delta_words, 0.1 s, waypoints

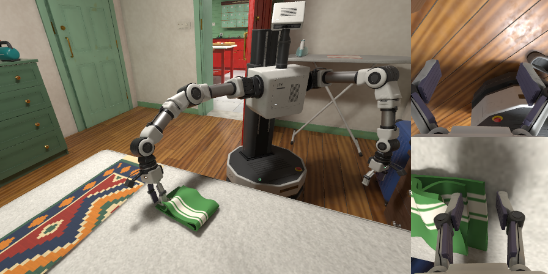R -196 579 624, 20 95 -22, -80 29 53, 44. L 835 715 865, 0 100 0, -94 0 -33, 96. Camera 1122, -1 45 89, 100 3 0

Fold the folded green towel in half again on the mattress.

R right 2 down 8 near 1 tipaway 0 L right 0 tipaway 0
